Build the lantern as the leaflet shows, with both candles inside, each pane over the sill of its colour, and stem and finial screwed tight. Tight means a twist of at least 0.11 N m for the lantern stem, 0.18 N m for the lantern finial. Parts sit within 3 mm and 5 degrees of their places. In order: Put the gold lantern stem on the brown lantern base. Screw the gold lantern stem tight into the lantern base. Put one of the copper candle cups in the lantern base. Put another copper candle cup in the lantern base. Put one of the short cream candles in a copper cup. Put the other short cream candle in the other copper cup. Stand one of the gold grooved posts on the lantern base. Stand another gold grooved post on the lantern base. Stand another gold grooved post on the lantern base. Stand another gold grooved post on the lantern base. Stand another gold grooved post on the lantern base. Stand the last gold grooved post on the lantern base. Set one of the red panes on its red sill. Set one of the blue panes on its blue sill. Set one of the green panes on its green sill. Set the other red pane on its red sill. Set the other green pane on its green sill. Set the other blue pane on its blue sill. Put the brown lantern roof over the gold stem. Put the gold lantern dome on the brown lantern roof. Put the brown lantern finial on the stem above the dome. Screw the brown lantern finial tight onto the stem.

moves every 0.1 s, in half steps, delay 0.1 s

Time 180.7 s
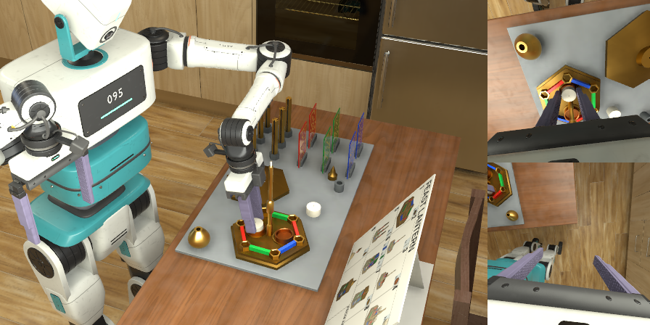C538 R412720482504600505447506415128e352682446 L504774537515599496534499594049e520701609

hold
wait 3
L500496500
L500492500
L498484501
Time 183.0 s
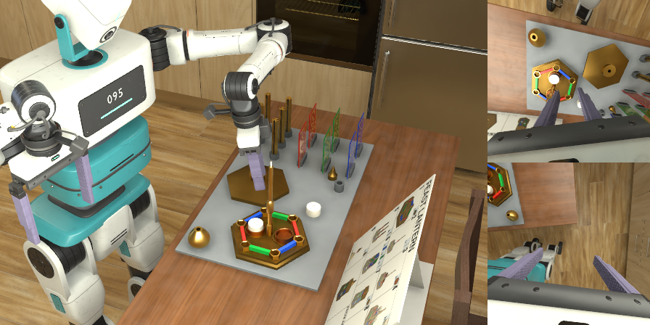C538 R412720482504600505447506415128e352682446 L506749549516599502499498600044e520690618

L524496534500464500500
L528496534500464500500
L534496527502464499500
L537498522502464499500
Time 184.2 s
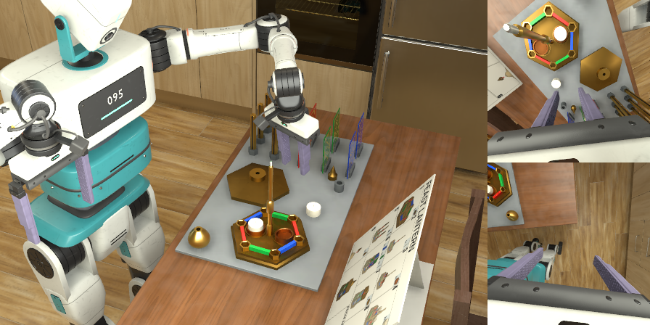C538 R412720482504600504447506415128e352682446 L529749557510598516425497566048e520689623

L536512505500464500500
L533520500502464499500
L529528498500464497500
L519532495500464497500
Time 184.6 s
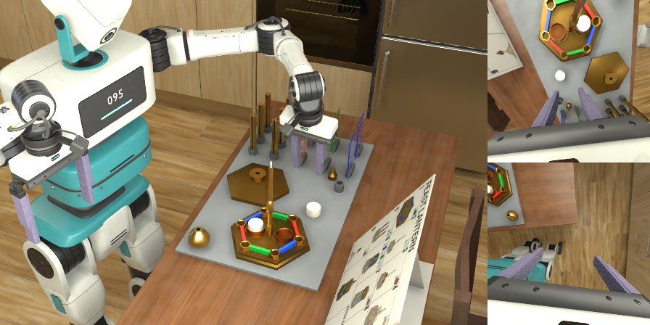C538 R412720482504600504447506415128e352682446 L537751557506598518411497545048e520691620

L509536493500464497500
L503538490500466497500
L501538492500466500500
L501536492499464498500
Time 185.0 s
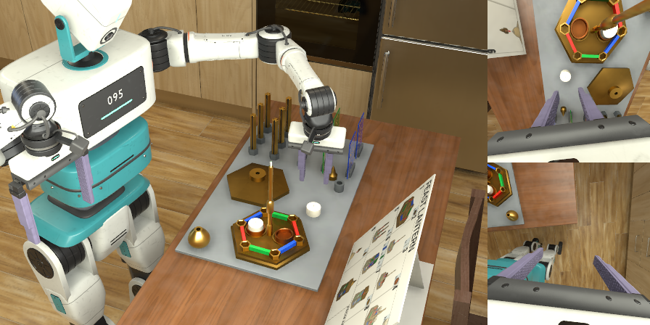C538 R412720482504600504447506415128e352682446 L541760555502598520401498516048e521694616

L500538490500464497500
L500538490502468499500
L500538490500474500500
L503534490499486498500
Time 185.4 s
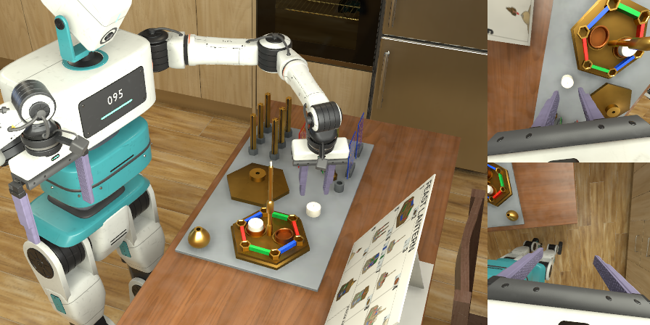C538 R412720482504600504447506415128e352682446 L542767552497598520400499492048e521698612

L504528495
L502518496
L500510497
hold
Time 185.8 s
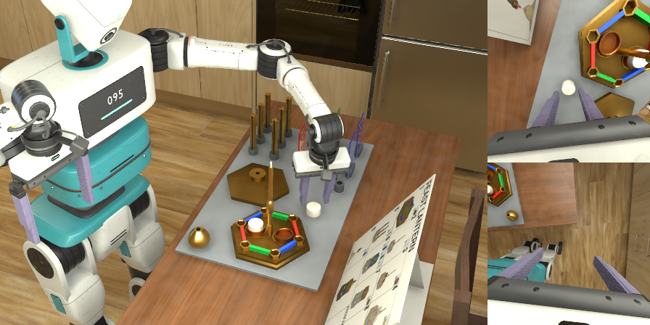C538 R412720482504600504447506415128e352682446 L543774550496598520402499483048e520701611

hold
L500500500
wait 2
L500502500
L500504500
L500510500
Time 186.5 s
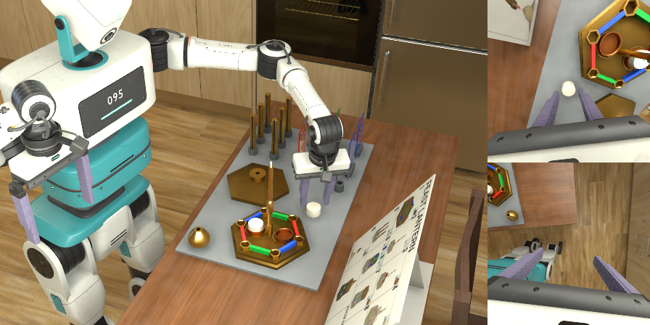C538 R412720482504600505447506415128e352682446 L543775550496598520401500483048e520702611

L500514500
L499516498
L499516498
L500512500
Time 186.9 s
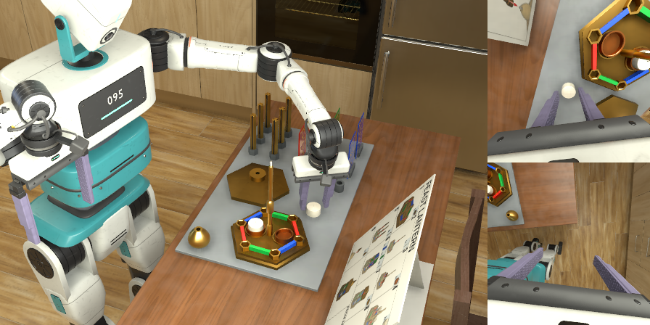C538 R412720482504600505447506415128e352682446 L543777550496598520401499483048e520703610

L500508500
hold
hold
hold
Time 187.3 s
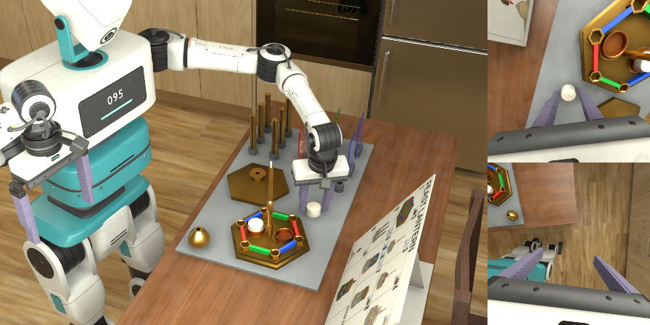C538 R412720482504600505447506415128e352682446 L543779550496598520401500483048e520704610

L500500500500500500496
hold
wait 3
L500500500500500500496
hold
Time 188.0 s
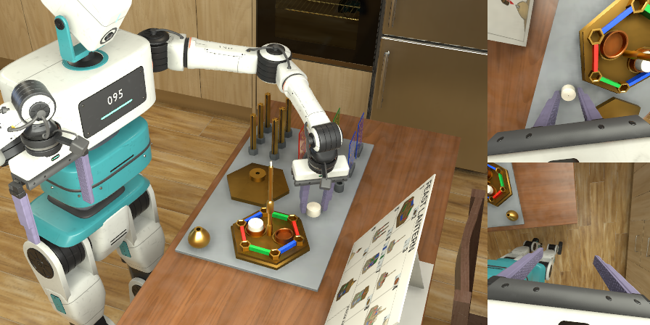C538 R412720482504600505447506415128e352682446 L543779550496598520401500483040e520704610

L500500500500500500496
hold
L500500500500500500496
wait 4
L500496500
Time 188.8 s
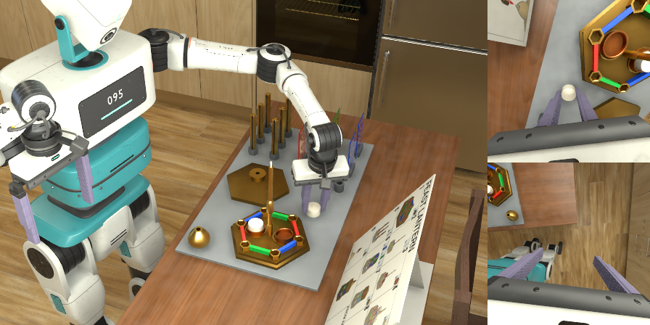C538 R412720482504600505447506415128e352682446 L543779550496598520401500483036e520704610

L500492500
L500486500
L500482500500498500500
L500474500500492500500
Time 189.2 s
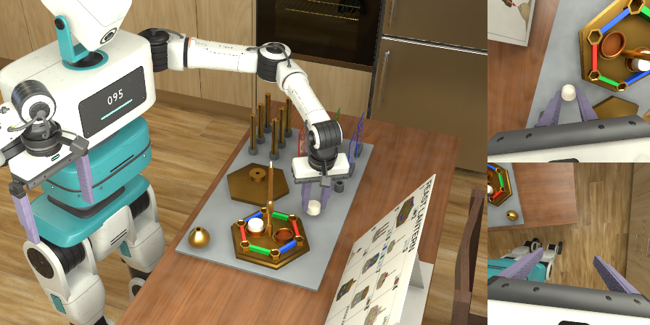C538 R412720482504600505447506415128e352682446 L543777550496598520402500483036e520703610

L500470500500486500500
L500466500501478502500
L498466497501470502500
L491468492500466500500
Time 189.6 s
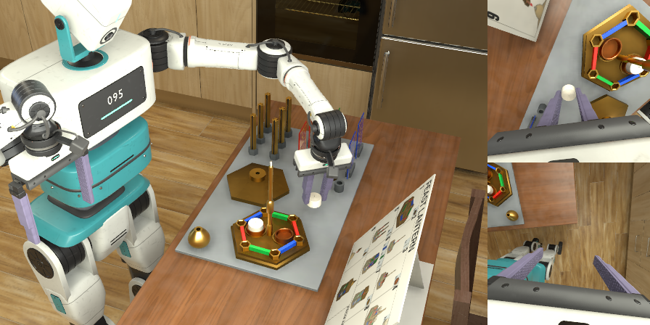C538 R412720482504600504447506415128e352682446 L543770550493598519405499469036e520700610

L487472487500468500500
L484482482500468500500
L482492473500468500500
L480498470500468500500
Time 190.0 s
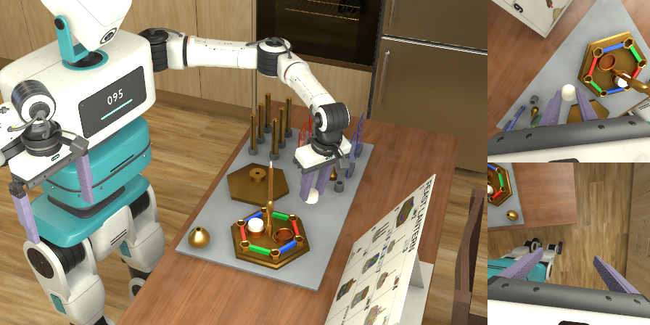C538 R412720482504600504447506415128e352682446 L542765546489598517416499446036e520699609

L480500470500468500500
L481500469500468500500
L481500469500466500500
L481502469500466500500
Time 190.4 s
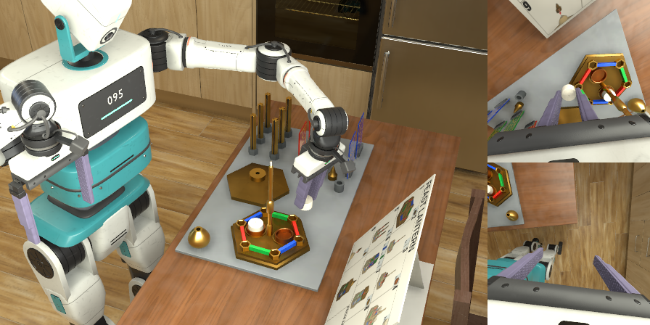C538 R412720482504600504447506415128e352682446 L539765540485598514429499429036e520699604

L480500470500468500500
L480500470499468498500
L481500469499468498500
L480500470500474500500
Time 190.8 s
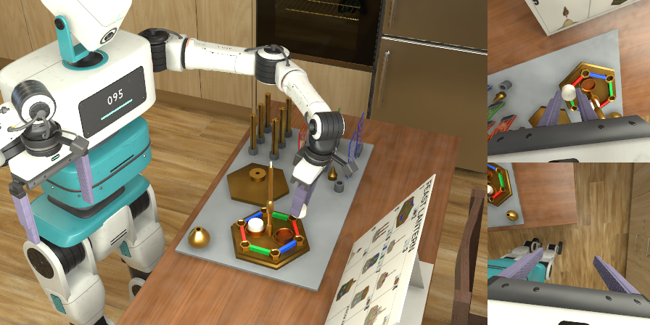C538 R412720482504600504447506415128e352682446 L536765534483598510450500414036e519700601

L479502473500480500500
L478504474500488500500
L476504476
L478506474
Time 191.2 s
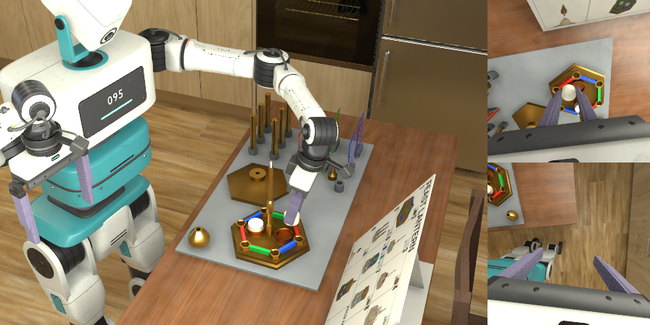C538 R412720482504600504447506415128e352682446 L531766528481598507464500407036e518700598

L479508476
L485512484
L491514492
L496512495
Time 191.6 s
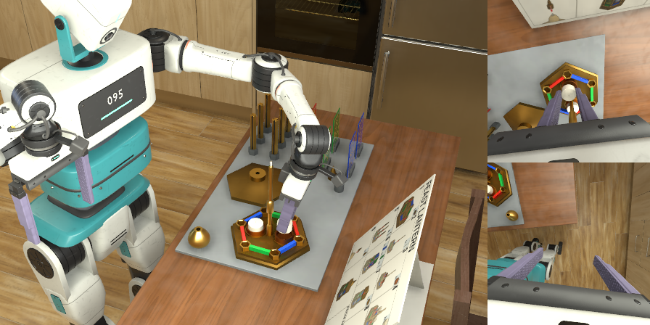C538 R412720482504600505447506415128e352682446 L527768524481598507464500407036e517701594

L499508498
hold
hold
hold
hold
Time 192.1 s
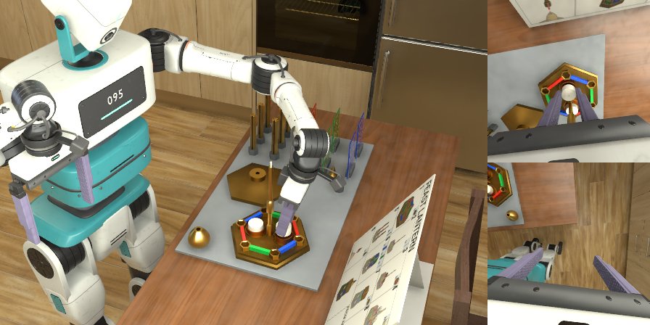C538 R412720482504600505447506415128e352682446 L527769523481598507464500407036e517702594

hold
L500500500
L500502500
L500506500
L500508500
L502506499
L502506499
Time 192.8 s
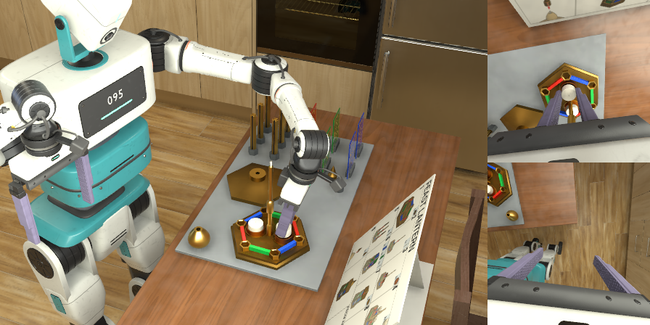C538 R412720482504600505447506415128e352682446 L527771523481598507464500407036e517703594

L500508500
L498508501
L498508501
L498510501
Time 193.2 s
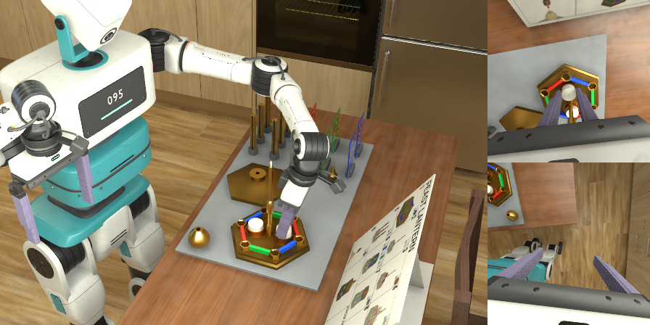C538 R412720482504600505447506415128e352682446 L527772523481598507464500407036e517703593

L498510501
L500506500
L501506502
L503506500
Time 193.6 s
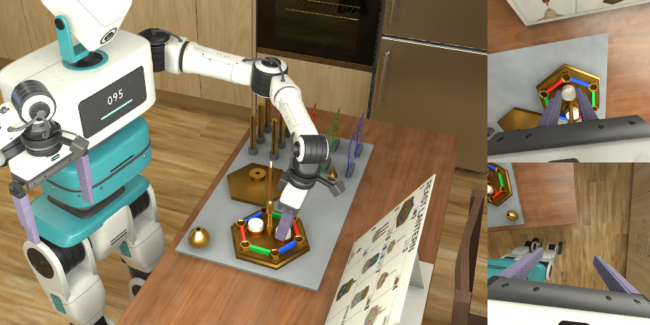C538 R412720482504600505447506415128e352682446 L526774523481598507464500407036e517704594

L503506500
L502510499
L500500500500500500500
L502500499
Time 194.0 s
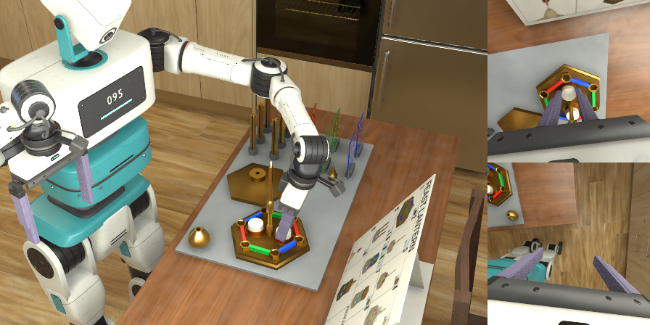C538 R412720482504600504447506415128e352682446 L527774523481598507464500407036e516705593

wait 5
L501502502
L501504502
hold
L500506500
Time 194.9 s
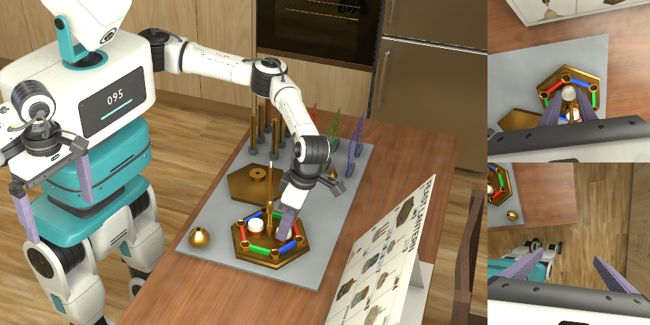C538 R412720482504600504447506415128e352682446 L527774523481598507464499407036e517705593

hold
hold
hold
L500504500500500500514
L500502500500500500508
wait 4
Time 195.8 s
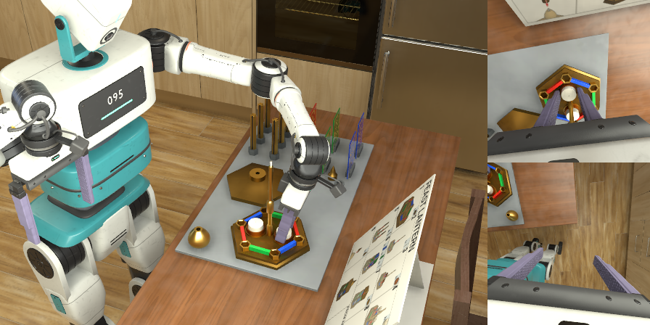C538 R412720482504600505447506415128e352682446 L527774523481598507464500407044e516705593

hold
hold
L500498500
L500496500
L500496500
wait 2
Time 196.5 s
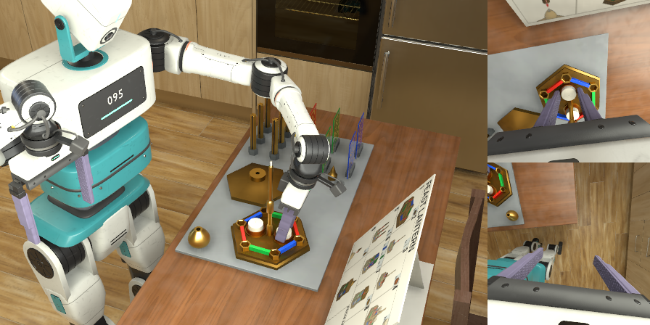C538 R412720482504600504447506415128e352682446 L527774523481598507464499407044e517704593

L500494500
L500486500
L501472502
L503460500
